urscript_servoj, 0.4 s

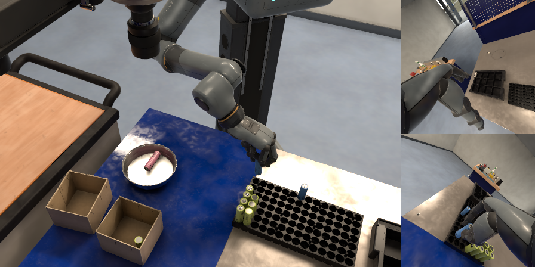R joints -13 37 1 127 58 -68 -27, 460 -257 114, 10 10 -99, 70 70 14, 9, tips 17 31 123, 24 55 125, 6 58 124, -13 42 57. L joints 104 47 -67 78 -103 86 -127, 606 -1 479, 0 0 -100, -100 0 0, 96, tips 17 13 122, 29 -106 123, 6 -107 125, -18 -107 121. Torso joints 696. Camera 993 -623 841, -65 25 -71, 35 94 1
servoj([-0.2206, 0.6374, 0.0095, 2.2250, 1.0147, -1.1809, -0.4693]) # right
rq_move(232) # right
set_thumb([0.017, 0.031, 0.123]) # right
set_index([0.024, 0.055, 0.125]) # right
set_middle([0.006, 0.058, 0.124]) # right
set_ring([-0.013, 0.042, 0.057]) # right
servoj([1.8158, 0.8228, -1.1652, 1.3637, -1.7916, 1.5034, -2.2080]) # left
rq_move(0) # left
set_thumb([0.017, 0.013, 0.122]) # left
set_index([0.029, -0.106, 0.123]) # left
set_middle([0.006, -0.107, 0.125]) # left
set_ring([-0.018, -0.107, 0.121]) # left
set_torso([0.696])

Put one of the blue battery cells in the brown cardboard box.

servoj([-0.2320, 0.6576, 0.1116, 2.2780, 1.0575, -1.2422, -0.4166]) # right
rq_move(255) # right
set_thumb([0.018, 0.049, 0.117]) # right
set_index([0.023, 0.046, 0.121]) # right
set_middle([0.006, 0.048, 0.120]) # right
set_ring([-0.013, 0.042, 0.056]) # right
servoj([1.8174, 0.8218, -1.1650, 1.3628, -1.7914, 1.5046, -2.2079]) # left
